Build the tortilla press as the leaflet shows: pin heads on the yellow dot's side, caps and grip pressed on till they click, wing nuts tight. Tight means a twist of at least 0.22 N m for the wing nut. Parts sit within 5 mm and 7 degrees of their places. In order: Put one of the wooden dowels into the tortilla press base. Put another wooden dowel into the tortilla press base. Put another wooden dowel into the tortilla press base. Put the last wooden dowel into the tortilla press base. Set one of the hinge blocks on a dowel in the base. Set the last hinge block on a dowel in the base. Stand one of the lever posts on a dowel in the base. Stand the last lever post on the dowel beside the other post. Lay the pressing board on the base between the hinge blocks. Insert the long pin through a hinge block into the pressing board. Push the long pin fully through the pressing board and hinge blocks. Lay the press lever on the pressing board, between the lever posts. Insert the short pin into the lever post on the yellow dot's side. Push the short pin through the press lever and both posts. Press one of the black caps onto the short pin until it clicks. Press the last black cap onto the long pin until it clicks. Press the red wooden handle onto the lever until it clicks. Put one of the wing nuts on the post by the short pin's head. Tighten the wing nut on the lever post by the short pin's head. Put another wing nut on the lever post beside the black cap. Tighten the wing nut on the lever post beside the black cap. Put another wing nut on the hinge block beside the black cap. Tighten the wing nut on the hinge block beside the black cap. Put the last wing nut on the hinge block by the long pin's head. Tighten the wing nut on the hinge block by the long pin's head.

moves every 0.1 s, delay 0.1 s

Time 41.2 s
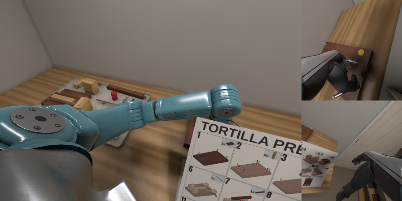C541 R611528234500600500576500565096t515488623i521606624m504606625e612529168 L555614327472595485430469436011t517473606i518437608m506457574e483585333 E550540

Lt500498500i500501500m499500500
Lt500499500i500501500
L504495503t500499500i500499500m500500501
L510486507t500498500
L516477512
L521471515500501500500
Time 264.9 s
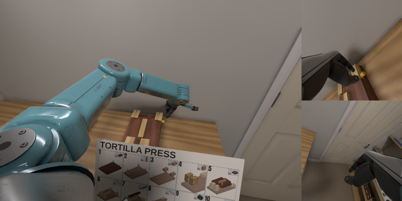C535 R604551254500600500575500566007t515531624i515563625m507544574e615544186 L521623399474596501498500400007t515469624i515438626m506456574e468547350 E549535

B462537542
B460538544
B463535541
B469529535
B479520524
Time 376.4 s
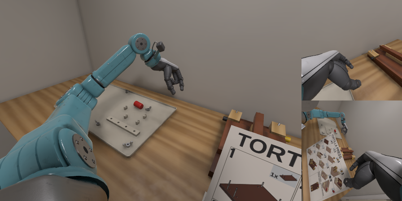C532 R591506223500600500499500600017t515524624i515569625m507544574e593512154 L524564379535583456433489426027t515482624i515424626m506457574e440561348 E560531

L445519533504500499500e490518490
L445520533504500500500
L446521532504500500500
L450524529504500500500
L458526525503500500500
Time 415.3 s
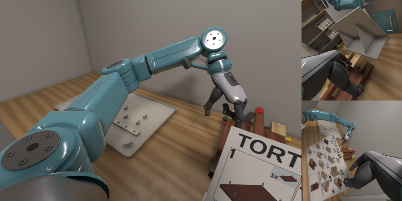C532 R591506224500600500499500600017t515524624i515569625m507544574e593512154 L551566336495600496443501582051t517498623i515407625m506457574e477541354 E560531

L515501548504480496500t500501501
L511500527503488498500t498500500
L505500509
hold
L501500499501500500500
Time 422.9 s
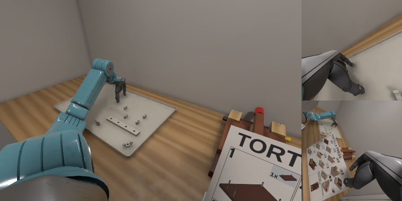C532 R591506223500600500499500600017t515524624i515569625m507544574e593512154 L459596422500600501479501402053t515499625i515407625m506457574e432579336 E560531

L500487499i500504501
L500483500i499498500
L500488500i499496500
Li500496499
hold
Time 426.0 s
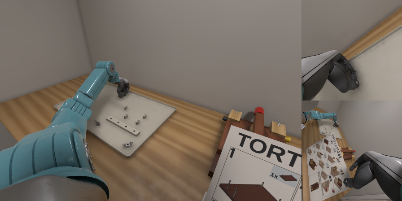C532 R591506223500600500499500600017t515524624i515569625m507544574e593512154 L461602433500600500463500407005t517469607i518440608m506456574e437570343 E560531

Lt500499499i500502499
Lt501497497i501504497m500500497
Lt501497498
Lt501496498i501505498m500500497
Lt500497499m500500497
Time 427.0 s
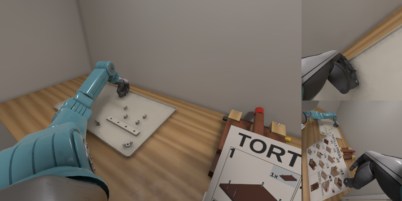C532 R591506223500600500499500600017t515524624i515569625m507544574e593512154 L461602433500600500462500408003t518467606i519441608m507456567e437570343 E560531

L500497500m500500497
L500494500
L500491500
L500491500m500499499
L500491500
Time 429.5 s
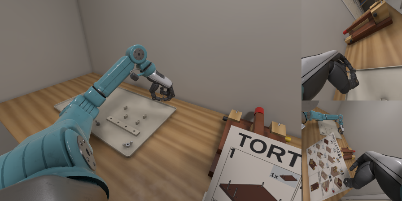C532 R591506223500600500499500600017t515524624i515569625m507544574e593512154 L514580381500600504400500506004t518467606i519442608m507455563e442569346 E560531

L539486444499532499500
L538487443499533499500
L538487442500533499500
L537487441500533499500e550502504
L536488440500532499500e547493503
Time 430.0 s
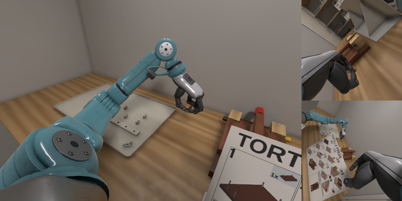C532 R591506223500600500499500600017t515524624i515569625m507544574e593512154 L535573351503600504420500560004t518467606i519442608m507455563e459567351 E560531

L534489440499532499500e545488501
L532491440499532499500e549489497
L530494440499532499500e549488494
L526498443499529499500e547493489
L521502451499525499500e540495488
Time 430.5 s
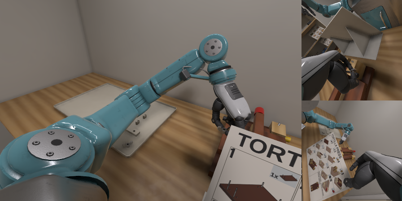C532 R591506223500600500499500600017t515524624i515569625m507544574e593512154 L551568320506600501466501594004t518467606i519442608m507455563e485562350 E560531

L514510466499518499500e523498492
L507515482499511499500e509502496
L502512493499505499500
hold
hold
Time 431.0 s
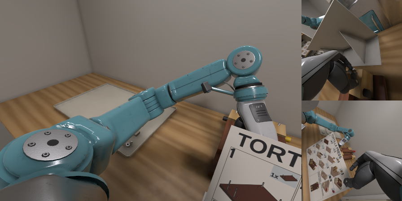C532 R591506223500600500499500600017t515524624i515569625m507544574e593512154 L557573307507600499490502599004t518467606i519442608m507455563e496561346 E560531

hold
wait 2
L500502500
L500504500t499498499i501506497
L500505500
L500505500
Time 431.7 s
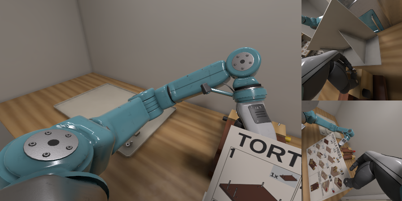C532 R591506223500600500499500600017t515524624i515569625m507544574e593512154 L557574307507600499489502599004t518467606i519442608m507455563e496562347 E560531

L500504500
L500504500
hold
hold
hold
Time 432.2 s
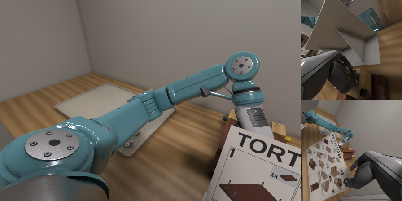C532 R591506223500600500499500600017t515524624i515569625m507544574e593512154 L557576307507600499489502599004t518467607i519442608m507455563e495563347 E560531

Lt500499499i500503498
Lt500500499i500501500
Lt500501500i500499500
Lt500502500i500498500
Lt500503500i500498499
Lt500503500i500497500
Lt499504500i499494500m500501504
Lm500502507
Lt500501500m500502507
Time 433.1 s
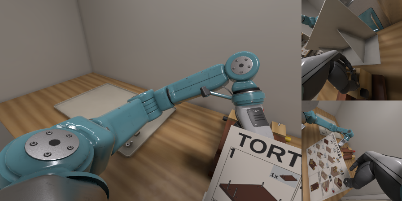C532 R591506223500600500499500600017t515524624i515569625m507544574e593512154 L557576307507600499489502599011t518472607i518437608m507456564e495563347 E560531

Lm500500506
L500494500t500505500i500495500m500499504
L500484500t499510500i499490499m500499503
L500476501501496501500t498513506i498485506
L499473502501489502500t498515512i498483514
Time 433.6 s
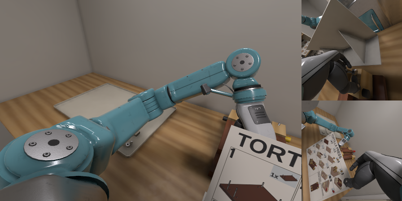C532 R591506223500600500499500600017t515524624i515569625m507544574e593512154 L557573307507600499489502599020t517478607i517428608m507457573e496562346 E560531

L494477508500481503500t499515515i499487515
L487485517499475503500t502512511i500494509
L484495522499475503500t500507506i500496504
L485502521499478503500t501503502
L490504515500485502500t499501500
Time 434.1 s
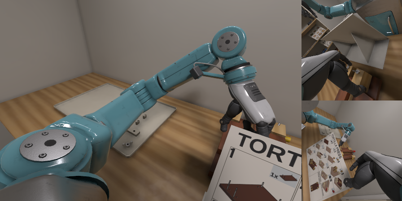C532 R591506223500600500499500600017t515524624i515569625m507544574e593512154 L552564313502600500457501590051t516499624i515409625m507456574e489557350 E560531

L495503507500493501500
hold
hold
hold
L493505494
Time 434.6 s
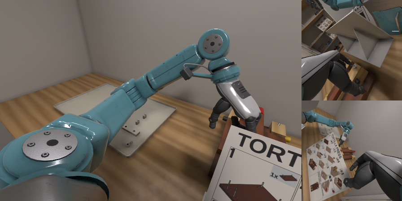C532 R591506223500600500499500600017t515524624i515569625m507544574e593512154 L549565317500600500445500583053t515500624i515407626m507456574e482557352 E560531

L487510490
L489513493
L496513499
L498510509
L498505517
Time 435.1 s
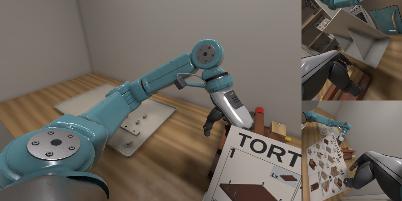C532 R591506223500600500499500600017t515524624i515569625m507544574e593512154 L546570315500600500445500584053t515500624i515407626m507456574e478559352 E560531

L505502519
L514501516
L522501506e518497498
L524500495i498502500
L516500483i498499499
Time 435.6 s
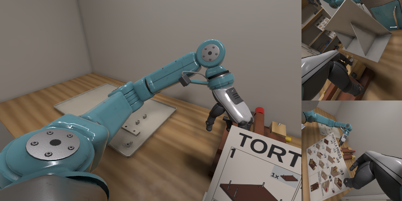C532 R591506223500600500499500600017t515524624i515569625m507544574e593512154 L551571321500600500446500584052t515500624i516409626m507456574e480559352 E560531

L505499477i498497499
L492500478i499495499
L483500484i500494499
L478500496i501495499
L478500508i501497500
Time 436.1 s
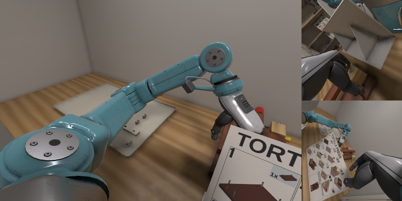C532 R590506223500600500499500600017t515524624i515569625m507544574e592512154 L549571312501600500445500583054t515500624i513406625m507456574e482560352 E560531

L486500518i502500501
L496500523i502503501
L509500521i502506501
L519500515i500508501
L524501504i498509501
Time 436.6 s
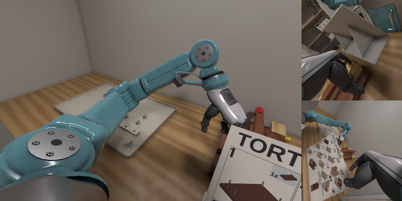C532 R590506223500600500499500600017t515524624i515569625m507544574e593512154 L547571320500600500446500584055t515500624i519403625m507456574e476559353 E560531

L524501492
L514500481i497500500
L503499476i497496500
L490500479i497494500
L481501485i499493499
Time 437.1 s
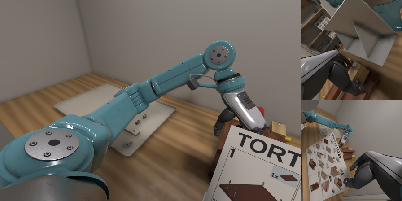C532 R590506223500600500499500600017t515524624i515569625m507544574e593512154 L553571314500600500445500583051t515500624i514412626m507456574e484560351 E560531

L477500498i500495499
L479499510i501497499
L489500520i502500500
L500500524i502503501
L512500520i501506502
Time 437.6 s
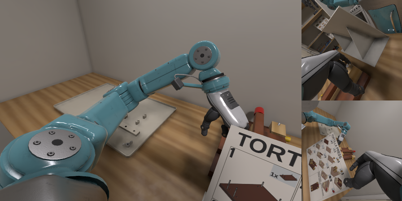C532 R590506223500600500499500600017t515524624i515569625m507544574e593512154 L545571317501600500445500584056t515500624i515401624m507456574e476560353 E560531

L521500512i499508502
L524500499i498507501
L522500488i497503500e520497496
L511500479
L499500477i498496499
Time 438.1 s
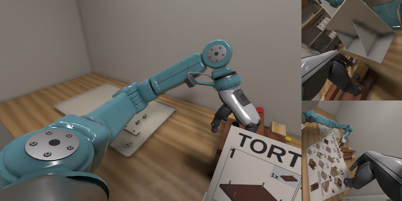C532 R591506223500600500499500600017t515524624i515569625m507544574e593512154 L554571318500600500445500584050t515500624i515413626m507456574e483560351 E560531

L487501481i499494499
L479500490i500493499
L477499502i502494499
L481500514
L492500521i502501500
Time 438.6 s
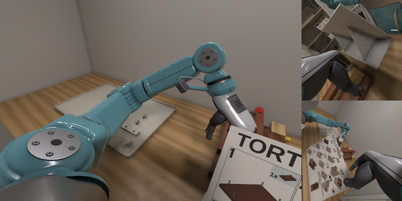C532 R591506223500600500499500600017t515524624i515569625m507544574e593512154 L546571314501600500445500583055t515500624i514403624m507456574e478560352 E560531

L503500523i502504501
L514500518i501506501
L522500509i499508501
L524501497i498507501
L520501486i498503500
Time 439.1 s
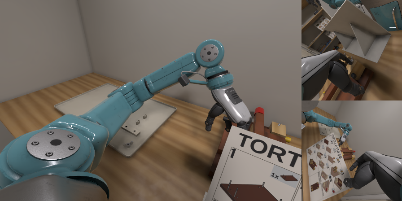C532 R591506223500600500499500600017t515524624i515569625m507544574e593512154 L551571321500600500446500584052t515500624i518409625m507456574e480560352 E560531

L508500478i497499500
L496499476i497496500
L485500482i498493500
L478500492i500493499
L480500505
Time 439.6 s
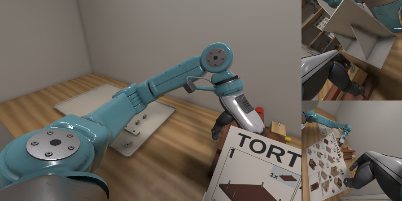C532 R591506223500600500499500600017t515524624i515569625m507544574e592512154 L550571312500600500445500583053t515500624i513407626m507456574e483560351 E560531

L486500515i502499500
L494500516
L500500513i502505501
L503500510i501507501
L504500509i500508501
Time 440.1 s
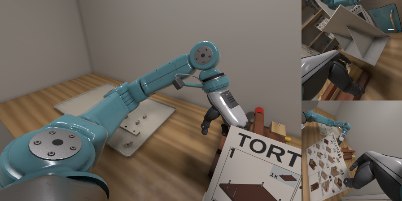C532 R591506223500600500499500600017t515524624i515569625m507544574e593512154 L545571318500600500445500584056t515500624i516401624m507456574e476560353 E560531

L503500506i499508501
Li498509501
Li498509501
Li497508501
Li497507501
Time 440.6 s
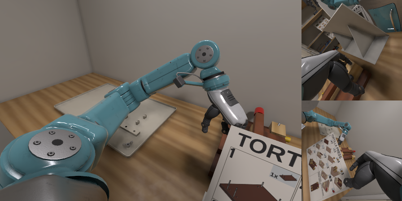C532 R591506223500600500499500600017t515524624i515569625m507544574e593512154 L546571319500600500446500584053t515500624i517406625m507456574e477560352 E560531

hold
Li497506500
Li497505500
L499500499i497504500
L497499496
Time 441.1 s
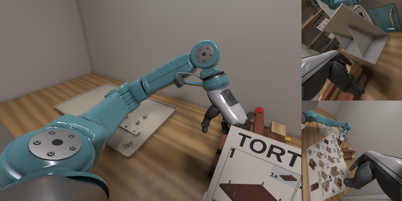C532 R591506223500600500499500600017t515524624i515569625m507544574e593512154 L546571319500600500446500584052t515500624i515409626m507456574e477560352 E560531

L497491496i498502500
L499481497500499501500t500497500i500502499
L501476498499494502500t500493496i502505490
L504476497497487504500t500488488i502509482
L512483491495480506500t500488484i502508485e508488501
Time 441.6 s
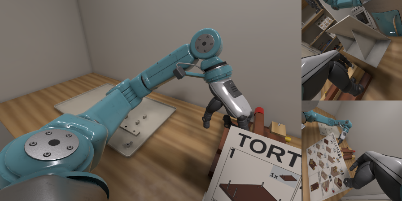C532 R591506223500600500499500600017t515524624i515569625m507544574e593512154 L545563318498600499441500580042t516494622i515418620m507456574e478557353 E560531

L520493482493475507500t501491487i502508492e512492499
L522508479492473507500t501489493i501510498
L520519481491474505500t501490497i501506499
L514524487492478504500t500496499i500505500
L508522493494483503500i500503500
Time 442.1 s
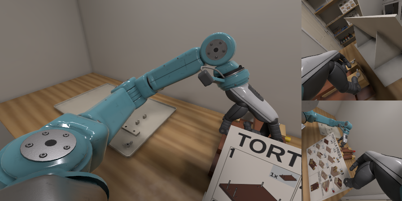C532 R591506223500600500499500600017t515524624i515569625m507544574e593512154 L554565309491598483412500547018t517476606i517430608m507456574e483556352 E560531

L503514497496490501500t500501500
Lt500498500
Lt501496500
Lt500499500i500502500
Lt500496499i501506498m500500498
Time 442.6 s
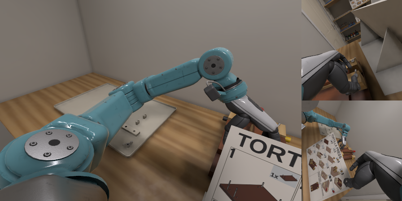C532 R591506223500600500499500600017t515524624i515569625m507544574e593512154 L556570307491597477407500536015t517474606i517433608m507456574e480559352 E560531

L500503500t500499500i500501500m500500501
L500509500500499500500i500498500
L500513500
L500513499
L500510500500504500500
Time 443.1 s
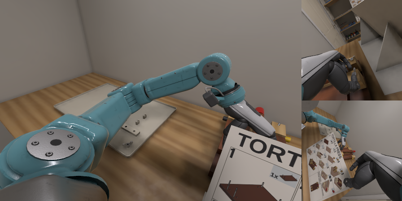C532 R591506223500600500499500600017t515524624i515569625m507544574e593512154 L556573307492597477407500536013t517473606i518434607m507457575e479560352 E560531

L500506500500511500500
L501503500500520500500
L501501499501530500500
L501500499501538500500
L501500499500541501500t500499500
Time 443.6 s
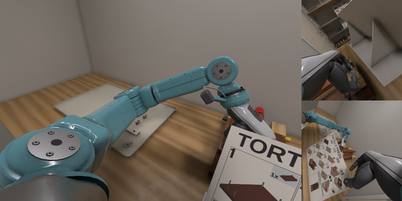C532 R591506223500600500499500600017t515524624i515569625m507544574e593512154 L556576307485597482424500565014t518474606i517433607m507456575e484562350 E560531

L500500499500541501500t499499500
L500499499500540500500e536490487
L500500498500541500500i500501501e531479489
L500500498501541500500t497498499e527469491
L499500499501534500500i500502500e522473492
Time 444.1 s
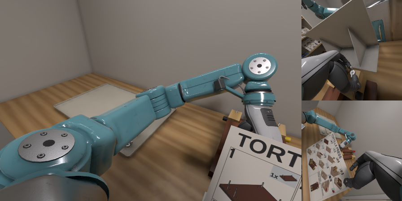C532 R591506223500600500499500600017t515524624i515569625m507544574e593512154 L555576307476597496487500599015t520474607i517432608m507456575e502558344 E560531

L500500500500518500500t495497498i500504499
Lt497496498i501504498m500500499
Lt497495498i501506498m500500498
Lt497492497i501508496m500500497
L502500500500499500500t498489496i502511495m500500497
L502499501500488500500i502511495m500500497e488491508
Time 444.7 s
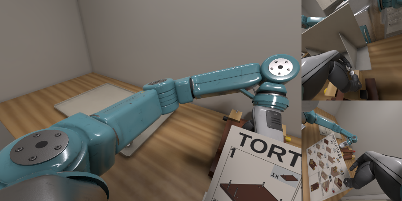C532 R590506223500600500499500600017t515524624i515569625m507544574e593512154 L555575307475597502510500599015t521474607i517431608m507456573e508551343 E560531

L503497501501476499500t497490496i502511496m500500497
L502488502501479499500t497494497m500500497
L499479502500488499500t497498499i501508497m500500497
L486481498500489495500t498502501i501506497m500500497
L471492493501483491500t499509503i499495502m500500506
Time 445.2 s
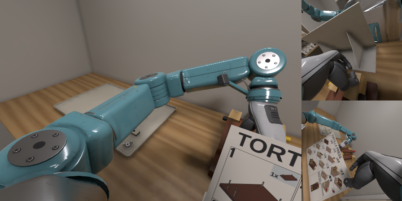C532 R590506223500600500499500600017t515524624i515569625m507544574e592512154 L554571307476597497485499599001t519463603i518438606m507456568e501548346 E560531

L481499496503478488500m500500506
L503501502504475487500m500500506
L519501506504478489500
L522500507503484492500
L515499505502491496500
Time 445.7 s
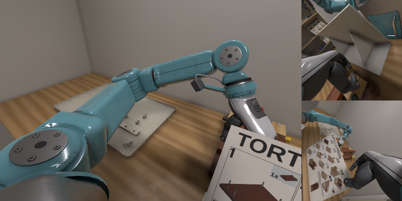C532 R590506223500600500499500600017t515524624i515569625m507544574e593512154 L552570306496600499451499587012t518472606i517433608m507457574e483548353 E560531

L507500501501496498500
hold
hold
hold
L499505501
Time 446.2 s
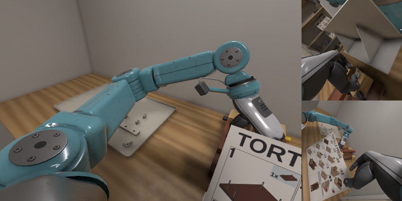C532 R590506223500600500499500600017t515524624i515569625m507544574e593512154 L556570307500600500444500583012t518472606i517433608m507457574e484548353 E560531

L498511501
L498513501
L499512500500502500500t500498500i500502500
L500507500500511500500t500497499i501503499
L500504499500520500500t500499500i500502500
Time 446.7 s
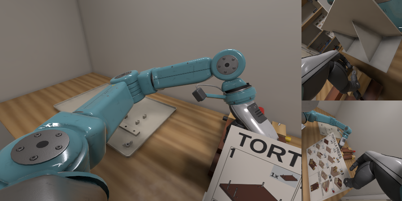C532 R590506223500600500499500600017t515524624i515569625m507544574e593512154 L556574308500600500445500584012t518472606i517434608m507457574e482550353 E560531

L501501499500524500500t500498499i500503499
L500500499500524500500t500495498i501505498m500500497
L500500499500524500500t500501500i500500501m499500500e519498494
L499500499500524501500t499501501
L498500499501524501500t497501501m500500502
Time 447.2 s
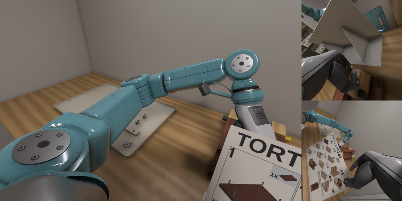C532 R590506223500600500499500600017t515524624i515569625m507544574e592512154 L556575308501600500481500598009t520470606i518436608m506457572e491551350 E560531

L498501499501522500500t495501500
L498501499500515500500i500501499
L498501500t494501500
Lt493500500
Lt492500500
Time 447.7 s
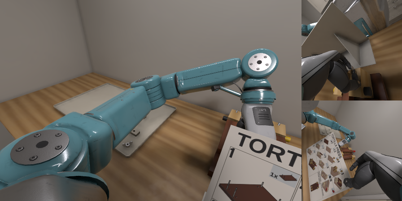C532 R591506223500600500499500600017t515524624i515569625m507544574e592512154 L556575307500600499510501599010t521471606i517435609m506457574e498551348 E560531

Lt492500500i501502499
Li501502498
Lt492500499
L498500500501494501500t491503499i500500498
L498499500501481501500
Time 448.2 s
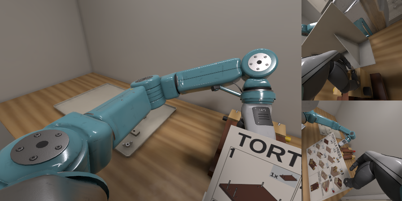C532 R591506223500600500499500600017t515524624i515569625m507544574e592512154 L556575307500600500510500600010t519471607i517434608m506457574e498551348 E560531

L499498500500478500500t491503499
Lt494502500
L501499500499497500500t500501500
Lt504497499i500502499m500500499
L501500500500500500500t505494498i501505498m500500497
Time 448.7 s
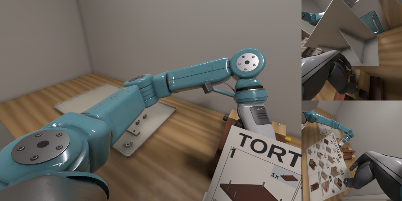C532 R591506223500600500499500600017t515524624i515569625m507544574e593512154 L555575307500600500487500599014t512474606i517434607m506457574e493551350 E560531

L500500500500501500500t504492498i501506498
L500501500500508500500t502495499i501504499m500500497
L500502500500515500500m500500497
L499502500500519500500t500496499i501505499m500500497e514497494
L499502500501520500500t499495499i501506499m500500497
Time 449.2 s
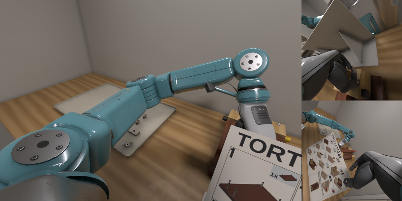C532 R591506223500600500499500600017t515524624i515569625m507544574e593512154 L556575307500600500497500600007t519469605i518436606m506457570e495551349 E560531

L498503500501519500500t498496499m500500497
L498503500500517501500i501505499m500500497
L497504501500512501500t496497500i501504499m500500497
L497504501t495499500i501503499m500499498
Li500502499
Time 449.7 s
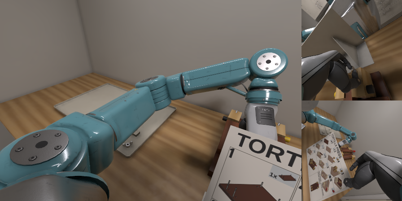C532 R591506224500600500499500600017t515524624i515569625m507544574e592512154 L556575307500600499524501597007t523468605i518436607m506457565e502550346 E560531

Lt494500500m500499501
Lt494501501i500501500m500500503
L497503501501494500500t495501501
L497502501501479500500t495503501i500499500m500501505
L497496501500475500500t496504501i500498500m500500506
L498485501498486499500t497504501m500500506
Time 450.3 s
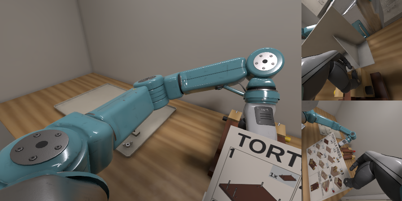C532 R591506224500600500499500600017t515524624i515569625m507544574e593512154 L556575307500600501511499599008t521469606i518436607m506456568e499551347 E560531

L499481501494497495500t498502500m500500504
L499486501488503490500
L496493504480504485500t499501500i500499500e475514508
L493494506471503483500
L487493510465500485500t500501500
